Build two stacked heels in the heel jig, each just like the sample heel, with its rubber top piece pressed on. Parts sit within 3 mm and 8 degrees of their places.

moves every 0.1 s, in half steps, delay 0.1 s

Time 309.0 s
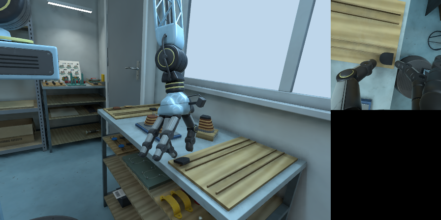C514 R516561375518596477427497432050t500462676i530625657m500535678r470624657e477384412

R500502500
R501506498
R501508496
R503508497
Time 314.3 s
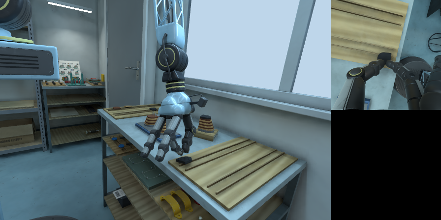C514 R517560375518596478429497429006t500483676i530624657m500513678r470625657e477383409

R504502499507504504500t500488500m500512500
R505502497509506507500t500488500m500512500
R505502497510506509500t500489500m500511500
R505502497510506509500m500507500
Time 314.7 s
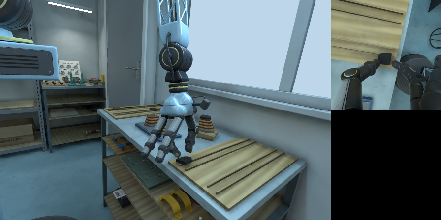C514 R517561375514598483427498432034t500471676i530624657m500528678r470625657e479383406

R505500495511506507500
R505502497512506508500
R505502497512506508500
R505500497511506507500
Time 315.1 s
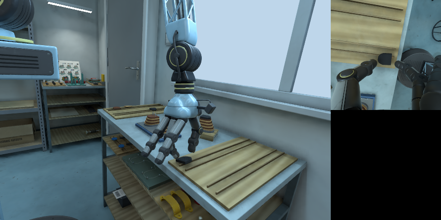C514 R518561374507599490424499435048t500463676i530624657m500535678r470625657e481383399

R502500499511506507500
R502500499509506507500
R502502499507504506500
R502502501505502504500
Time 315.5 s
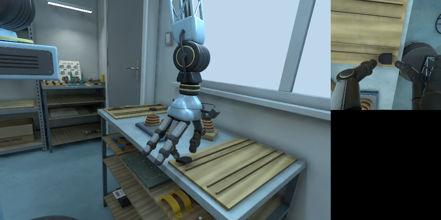C514 R519561374502600497421499439048t500463676i530624657m500535678r470625657e483383394

R502500501503502503500
hold
hold
hold
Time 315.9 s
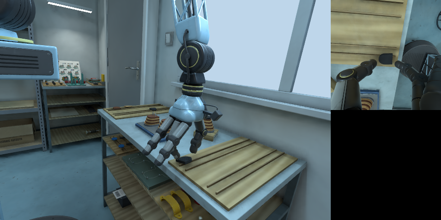C514 R519562374499600499420499440048t500463676i530624657m500535678r470625657e484384392

hold
R500504500
R500510500500498500500
R500512500500496500500
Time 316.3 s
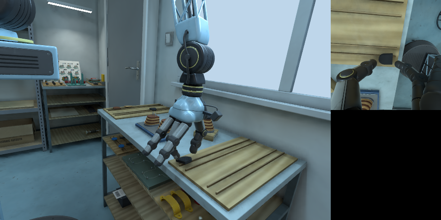C514 R519562374499600499420499440048t500463676i530624657m500535678r470625657e485384392

R500510500500496500500
R500508500
R500510500500498500500
R500512500
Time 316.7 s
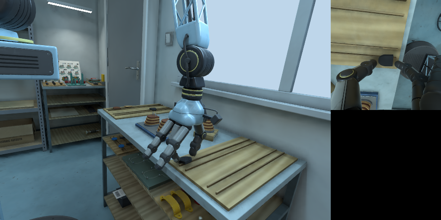C514 R519565374499600499422499438048t500463676i530624657m500535678r470625657e486386391

R498512499
R498510499
hold
R500500500
